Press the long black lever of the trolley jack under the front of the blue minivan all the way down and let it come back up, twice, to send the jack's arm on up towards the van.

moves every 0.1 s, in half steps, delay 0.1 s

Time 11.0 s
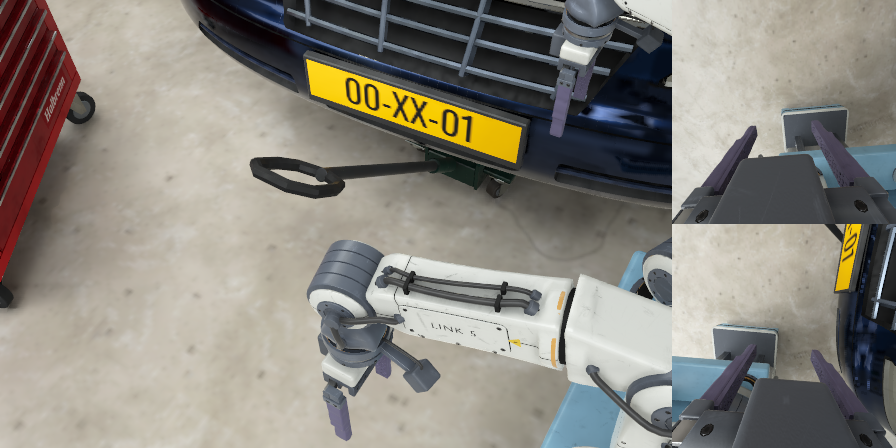C551 R572698456500600500554500584080e610636393 L493706346500600500554500584080e560636318

hold
R500502500 L500502500
R500510500e500512500 L500510500e500512500
R500524500e500524500 L500524500e500524500
R500538500e500540500 L500538500e500540500
R500550500e500548500 L500550500e500548500
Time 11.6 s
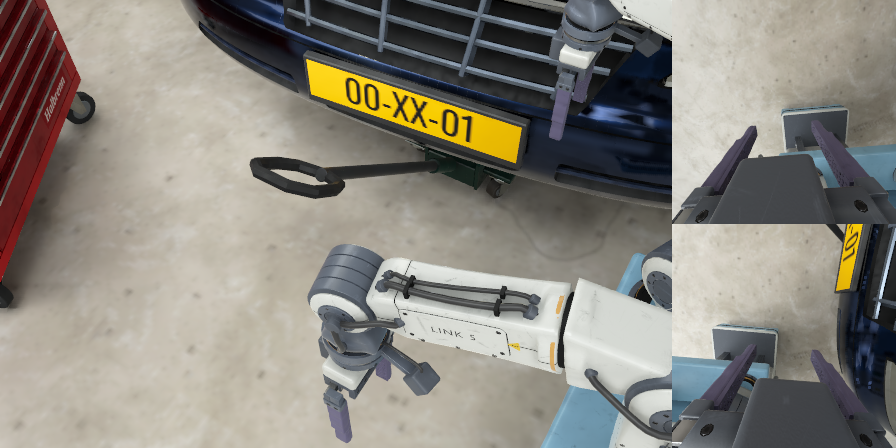C551 R572701456500600500554500584080e610637393 L493708346500600500554500584080e560637318

R500560500e500552500 L500560500e500552500
R500564500e500554500 L500566500e498554501
R500560500e500554500 L500562500e500554500
R500556500e500554500 L500556500e500554500
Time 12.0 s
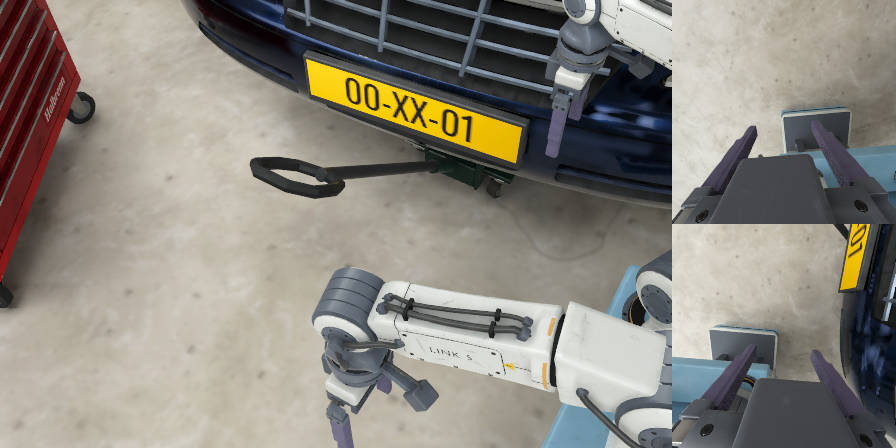C551 R572711456500600500554500584080e610646393 L493718346500600500554500584080e560646318

R500554500e500554500 L500552500e500554500
R500554500e500554500 L500554500e500554500
R500552500e500554500 L500552500e500554500
R500554500e500554500 L500552500e500554500
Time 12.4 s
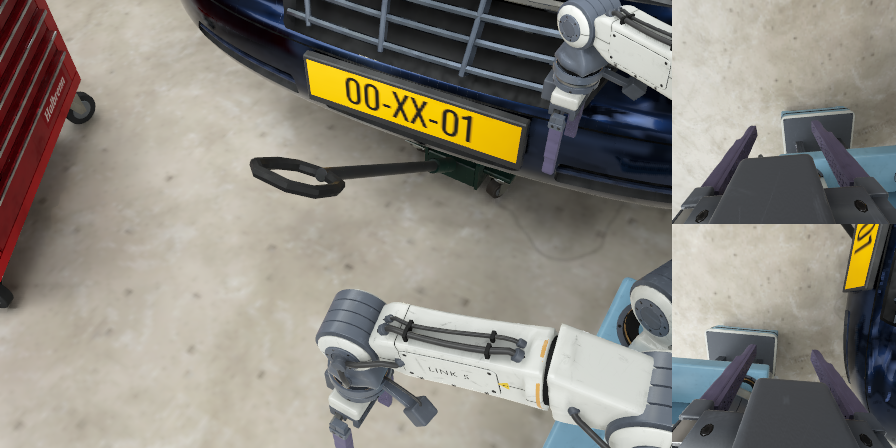C551 R572720456500600500554500584080e610655393 L493728346500600500554500584080e560655318

R500554500e500554500 L500552500e500554500
R500556500e500554500 L500554500e500554500
R500554500e500554500 L500556500e500554500
R500552500e500554500 L500554500e500554500
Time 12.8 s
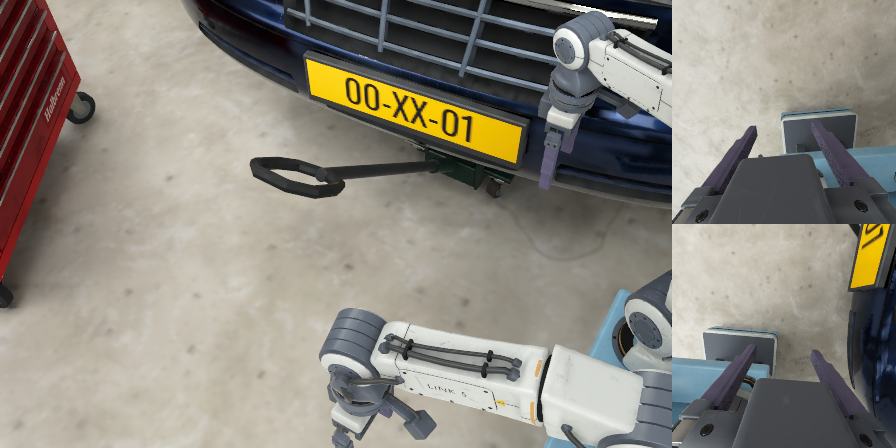C551 R572729456500600500554500584080e610664393 L493737346500600500554500584080e560664318

R500550500e500554500 L500552500e500554500
R500552500e500554500 L500550500e500554500
R500554500e500554500 L500552500e500554500
R500554500e500554500 L500554500e500554500
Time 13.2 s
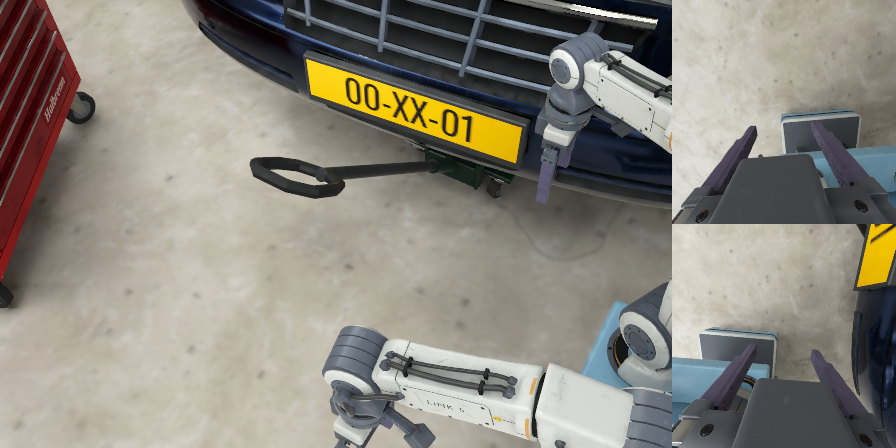C551 R572738456500600500554500584080e610673393 L493745346500600500554500584080e560673318

R500552500e500554500 L500554500e500554500
R500546500e500554500 L500546500e502554499
R500534500e500548500 L500534500e502548499
R500522500e500532500 L500520500e502532499
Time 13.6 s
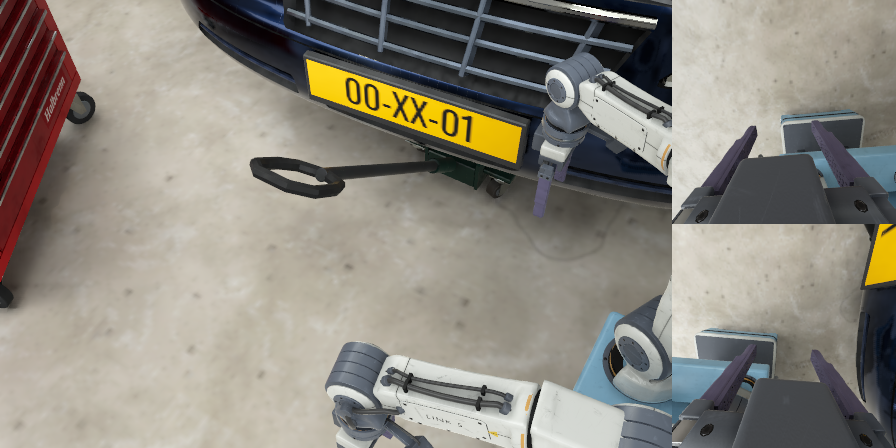C551 R572746456500600500554500584080e610682393 L493754346500600500554500584080e560682318

hold
hold
hold
R488512518507496501500
R474524541515494505500
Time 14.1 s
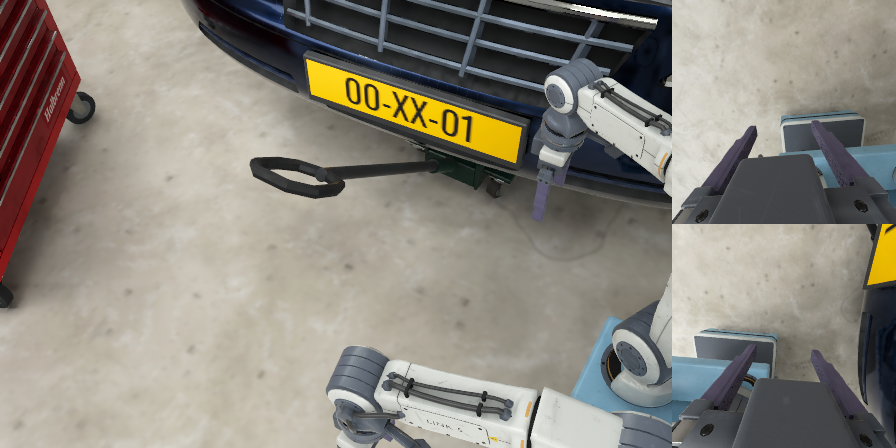C551 R572748456500600500554500584080e610686393 L493756346500600500554500584080e560686318

R453540569525488509500
R437550589531484513500
R425554596536482513500
R419552596538480514500
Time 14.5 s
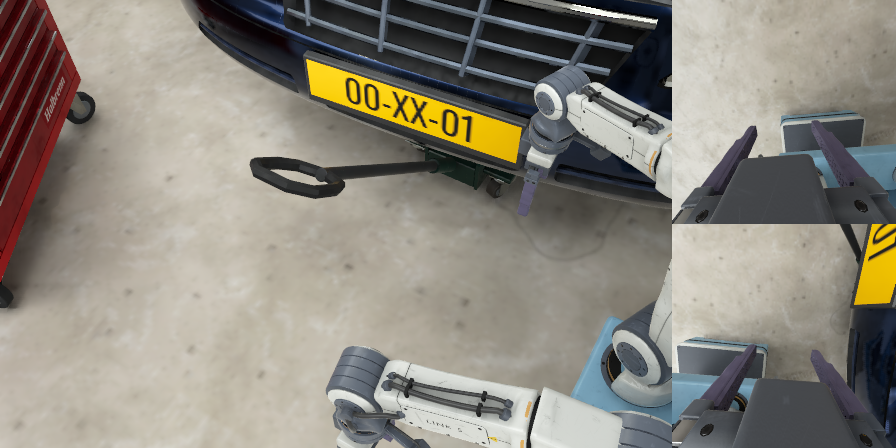C551 R566754465496599511549492587080e608686396 L493756346500600500554500584080e560686318

R416548591539478516500
R414542585540476518500
R412538575540476518500
R409532568540476518500
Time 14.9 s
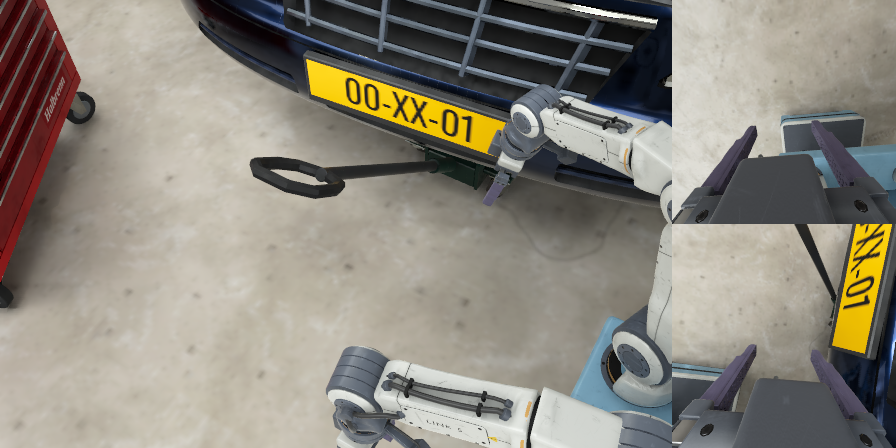C551 R552762480485594531540477589080e603686403 L493756346500600500554500584080e560686318

R407528558538474519500
R405524552537474522500
R405520541537472522500
R403516533537472522500
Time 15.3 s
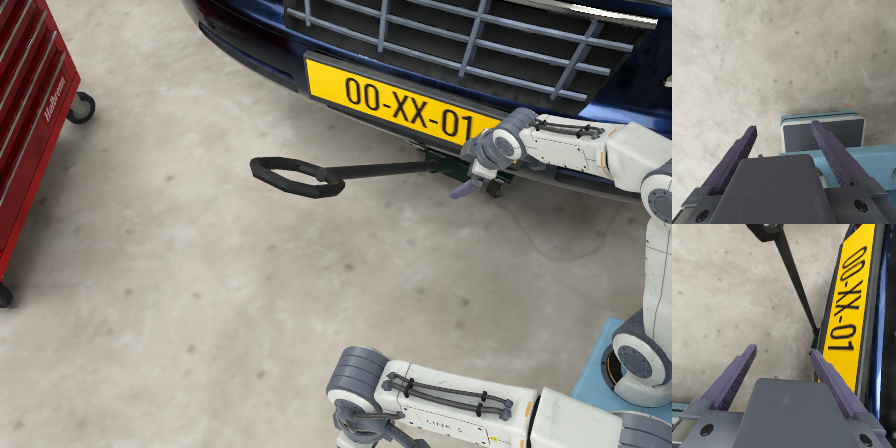C551 R537767491470583547530462587080e598687408 L493756346500600500554500584080e560686318

R404514520535472522500
R405510511534472525500
R407506499534472525500
R407502489532470526500
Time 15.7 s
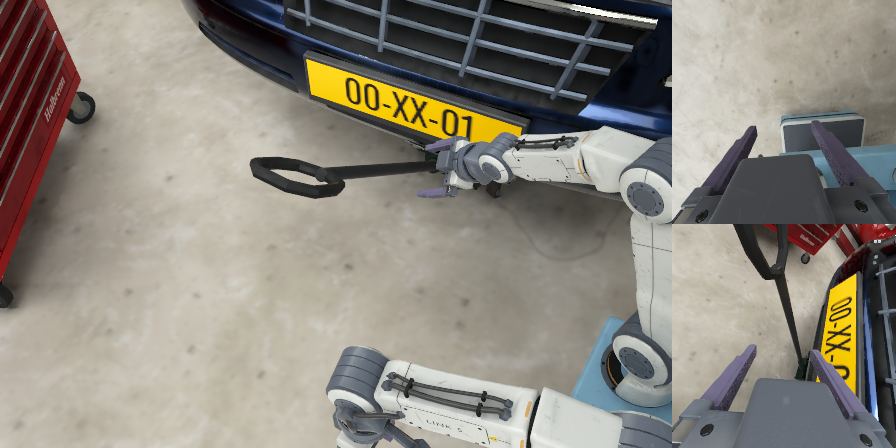C551 R521770495452568556522448583080e593689413 L493756346500600500554500584080e560686318

R409498479530470526500
R414494469528470527500
R419490462527470530500
R425488453527470530500
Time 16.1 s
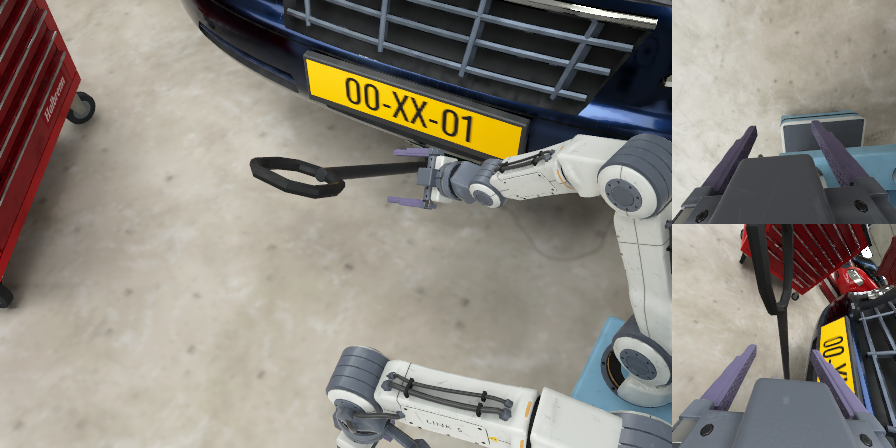C551 R505770493434549557517437575080e587691417 L493756346500600500554500584080e560686318

R430486445526472532500
R438482439524472531500
R450484443518476529500
R466484454516480524500
